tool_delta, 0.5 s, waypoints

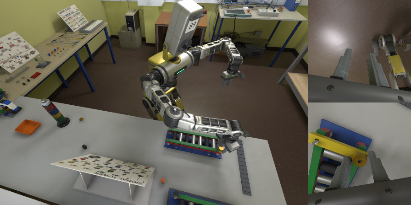R 353 793 352, 0 100 0, 37 0 -93, 34. L 514 738 822, 0 100 0, -95 0 -31, 30. Base. Camera 1665, -3 74 67, 100 4 0

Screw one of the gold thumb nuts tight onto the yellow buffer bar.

R500500501500500364500 L500500500500501501500 B499500500
